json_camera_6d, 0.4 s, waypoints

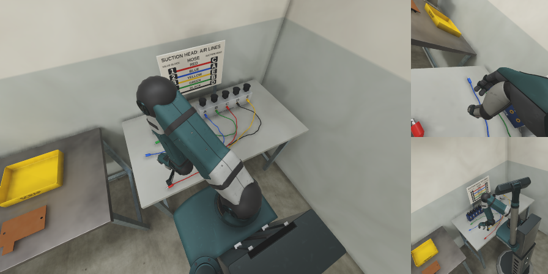R -216 151 858, -16 44 88, -75 -64 18, 34, tips 15 22 124, 24 72 126, 6 71 125. Base. Head -27 56. Camera 935, 0 -56 -83
{"arm": {"position": [-0.216, 0.151, 0.858], "rotation": [-0.644, 0.631, -0.432, -0.748, -0.637, 0.185], "gripper": 0.034, "thumb": [0.015, 0.022, 0.124], "index": [0.024, 0.072, 0.126], "middle": [0.006, 0.071, 0.125]}, "base": [0.000, 0.000, 0.000], "head": [-0.473, 0.970]}

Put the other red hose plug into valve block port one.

{"arm": {"position": [-0.187, 0.241, 0.880], "rotation": [-0.722, 0.482, -0.496, -0.684, -0.604, 0.409], "gripper": 0.035, "thumb": [0.015, 0.022, 0.124], "index": [0.024, 0.072, 0.126], "middle": [0.006, 0.071, 0.125]}, "base": [0.000, 0.000, 0.000], "head": [-0.475, 0.970]}
